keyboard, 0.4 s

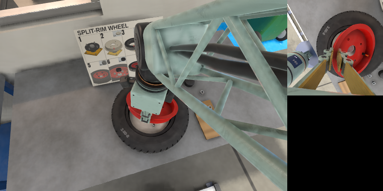R 19 559 175, -4 99 -10, 31 10 95, 12. Base. Camera 1575, 1 91 42, 100 -1 0

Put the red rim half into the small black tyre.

> a5 f38 s19 i11 l4 x12
